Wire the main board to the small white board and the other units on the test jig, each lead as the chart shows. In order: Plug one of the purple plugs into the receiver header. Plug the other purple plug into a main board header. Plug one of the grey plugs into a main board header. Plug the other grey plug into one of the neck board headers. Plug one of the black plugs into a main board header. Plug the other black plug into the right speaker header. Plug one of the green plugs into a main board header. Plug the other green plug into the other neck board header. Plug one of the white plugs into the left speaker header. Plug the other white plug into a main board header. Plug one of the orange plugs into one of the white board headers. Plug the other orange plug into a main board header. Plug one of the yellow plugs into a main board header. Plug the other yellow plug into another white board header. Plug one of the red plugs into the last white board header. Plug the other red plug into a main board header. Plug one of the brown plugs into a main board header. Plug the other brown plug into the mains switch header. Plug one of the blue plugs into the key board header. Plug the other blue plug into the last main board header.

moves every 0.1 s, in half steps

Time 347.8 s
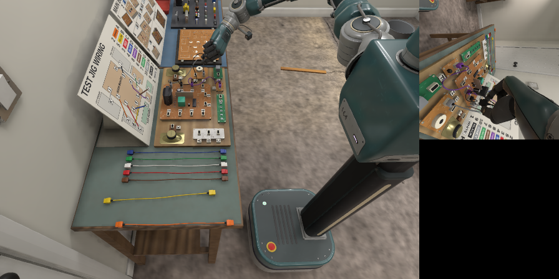C555 R497660461424564499502500400003t518533624i518558626m506545563r490543556l478542551e602591471

R474498519
R470498520499500503500
R470500515
R469502511498500504500
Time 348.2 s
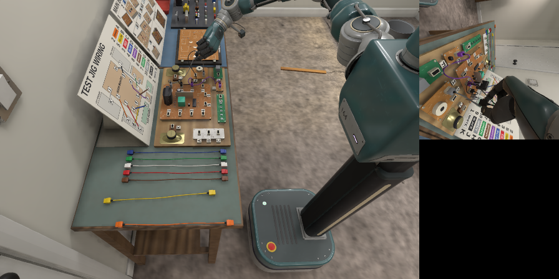C555 R490661466423563498502499400003t518533624i518558626m506545563r490543556l478542551e596593472

R469504506497500506500
R468506505496500509500
R468508500494500510500
R467510498494500510500
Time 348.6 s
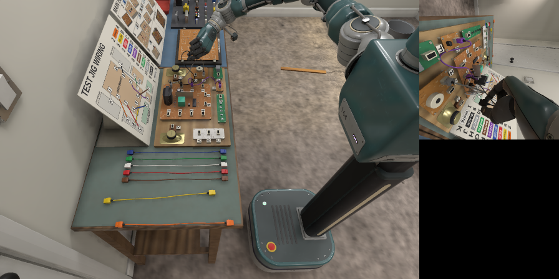C555 R482662467419558495503495400003t517533624i518558626m506545563r490543556l478542551e588595471

R468512497494500510500
R470512496494500510500
R471514494495500507500
R471516494497500506500
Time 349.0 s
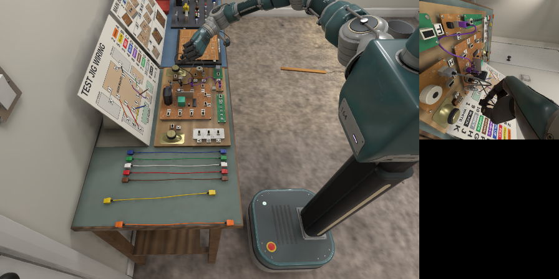C555 R475665466415553493503491400003t517533624i518558626m506545563r490543556l478542551e580599470

R474518494
R475520493499500503500
R475522489
R480520489
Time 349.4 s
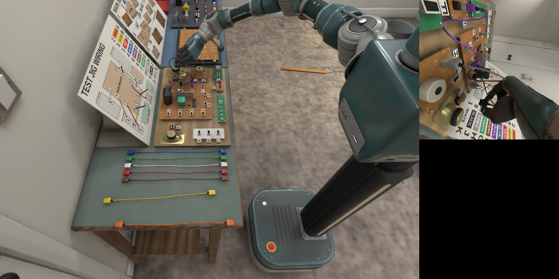C555 R469671465414551492504491401003t517533624i518558626m506545563r490543556l478542551e572603468

R483514491
R489510493
R492508493
hold
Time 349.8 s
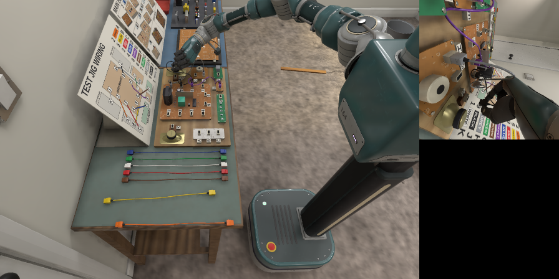C555 R466673464414551492504491401003t517533624i518558626m506545563r490543556l478542551e569605466

hold
hold
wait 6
R503500498
R503504498
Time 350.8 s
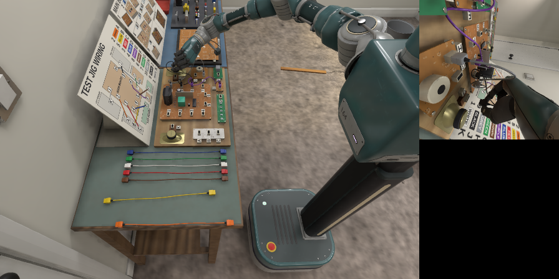C555 R466673464414551492504491400003t517533624i518558626m506545563r490543556l478542551e568606466

R502508496501500497500
R504510495
R505508497501498497500
R505508497
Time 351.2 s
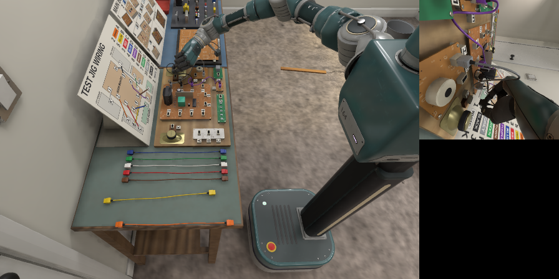C555 R466676464416553491504491401003t517533624i518558626m506545563r490543556l478542551e568606466

R503508498
R503510498501500497500
R503510498
R503510498
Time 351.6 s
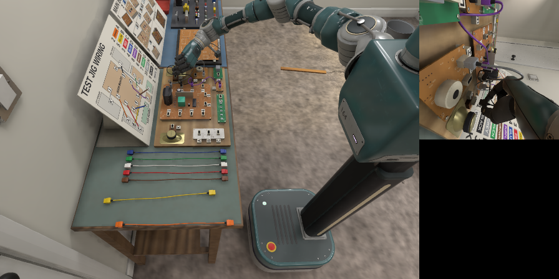C555 R467678464416554492504491400003t517533624i518558626m506545563r490543556l478542551e566608465

R503508498
hold
R502498499t500521493i501478491
hold
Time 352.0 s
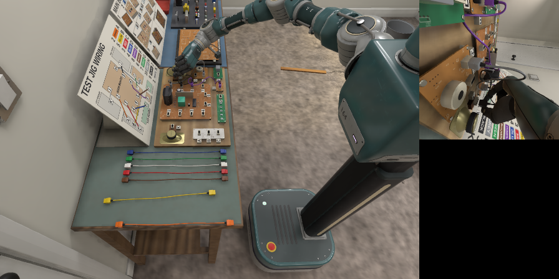C555 R467679464416554492504491400002t515534624i523557626m506545563r490543556l478542551e566608465

hold
hold
Ri493483492
hold
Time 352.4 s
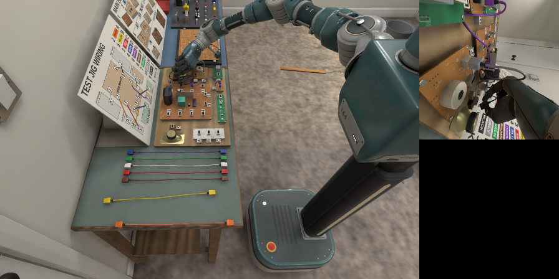C555 R467679464416554492504491400000t508536623i521557626m506545563r490543556l478542551e566608465

hold
Rt509518494i501479491
Rt506519493i502478491
hold
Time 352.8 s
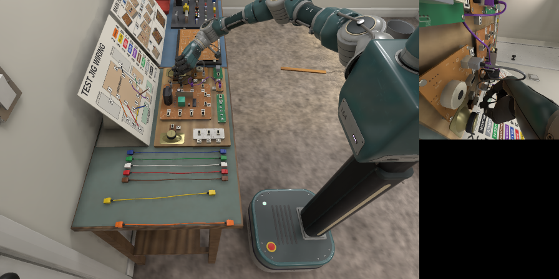C555 R467679464416554491504491400000t509536624i525555626m506545563r490543556l478542551e566608465

Rt504519493i496481492
Rt508517494i493486493
Ri496483492
Ri503479490
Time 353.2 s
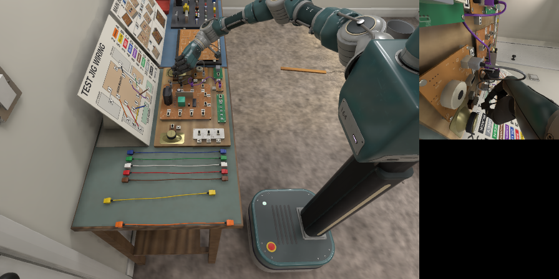C555 R467679464416554492504491400002t506535623i517557626m506545563r490543556l478542551e566608465

hold
hold
Rt507519494i498483493
hold
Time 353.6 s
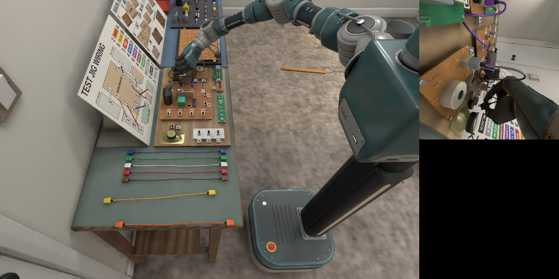C555 R467679464416554492504491400001t506535623i519556626m506545563r490543556l478542551e566608465

hold
Ri502479491
hold
Rt507515496i503482493
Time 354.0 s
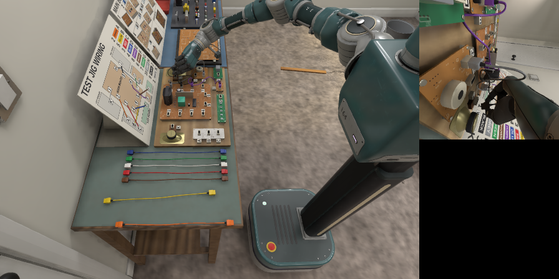C555 R467679464416554492504491400002t506534623i516556625m506545563r490543556l478542551e566608465

Rt506513497i503486495
Rt505511497i502488495
Rt506510498i501490497
Rt506509498i500492497
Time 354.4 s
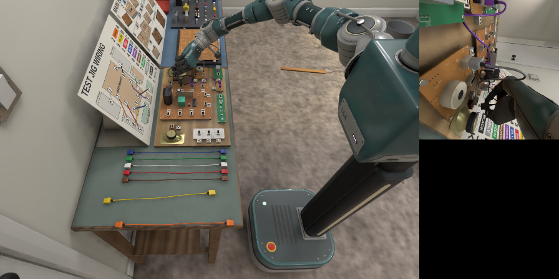C555 R467679464416554492504491400003t506533624i517556626m506545563r490543556l478542551e566608465

Rt506508498
Ri500492497m500500501r500500501
Rt505508498i501493497l500500501
Ri501493498m500500502
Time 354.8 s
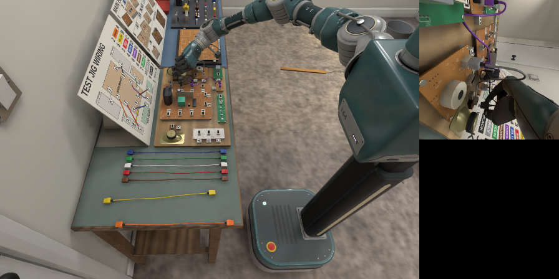C555 R467679464416554492504491400004t509532624i516557625m506545563r490543557l478542552e566608465

Rr500500501l501499501
Ri501493498m500499501
Rm500499501
Rt503508499r500500501l500500501
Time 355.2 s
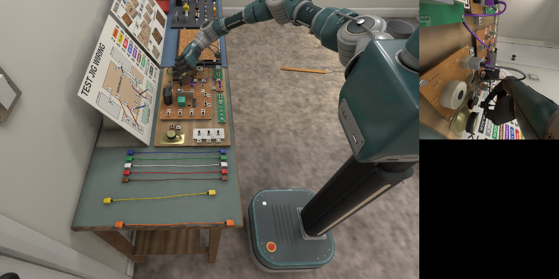C555 R467679464416554492504491400004t510532624i516557626m506544565r490542558l479541552e566608465

hold
hold
Rm500500501
hold
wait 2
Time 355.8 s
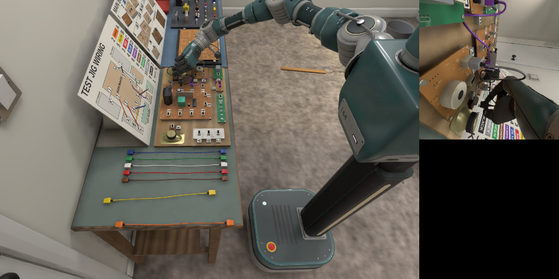C555 R467679464416554492504491400004t510532625i516557626m506544566r490542558l478541553e566608465

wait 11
R502498496499502498500
R502500496495504496500
R502500496494506494500e492498498
R502500496494506494500
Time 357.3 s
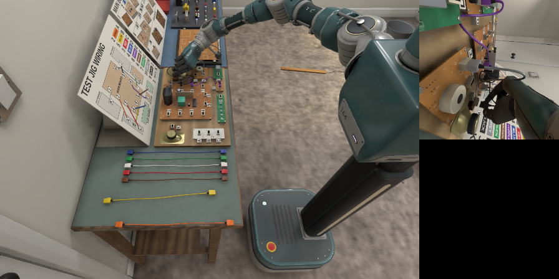C555 R467680464418556492501488401004t510532625i516557626m506544566r490542558l478541553e566608465

R501498495494506494500
R501502495494506494500
R502500496494504494500
R504500495496504493500
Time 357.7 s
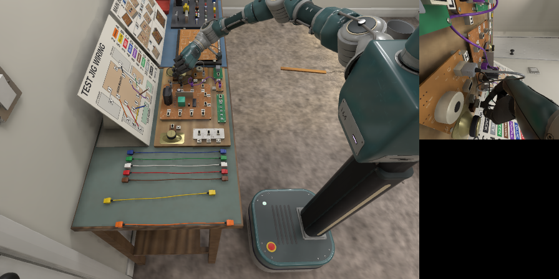C555 R467681463420560493497484401004t510532625i516557626m506544566r490542558l478541553e565607465

R504498495497504495500
R502498496
hold
hold
hold
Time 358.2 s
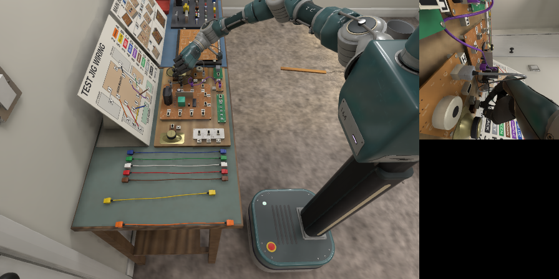C555 R467681463421562493495482402004t510532625i516557626m506544566r490542558l478541553e566607465

hold
hold
hold
hold
hold
R501498497
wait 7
R502500499
hold
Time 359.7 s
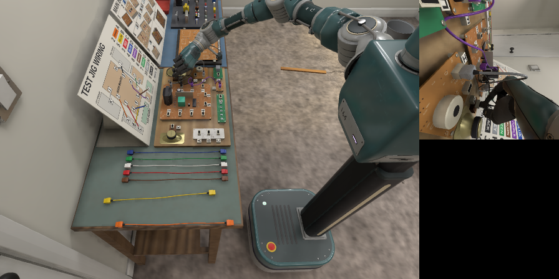C555 R467681463421562493495483402004t510532625i516557626m506544566r490542558l478541553e565607465

R503502498
hold
R502502496
R501502497
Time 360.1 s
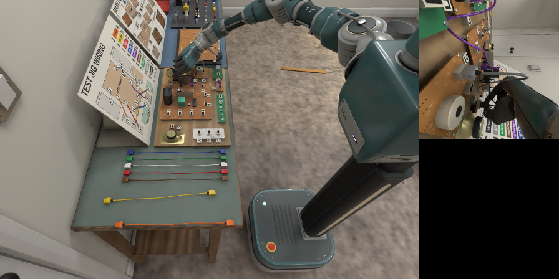C555 R467682463421561493495482402004t510532625i516557626m506544566r490542558l478541553e565608465

R502502499
R502502499
R502504499t506509498
R503498498
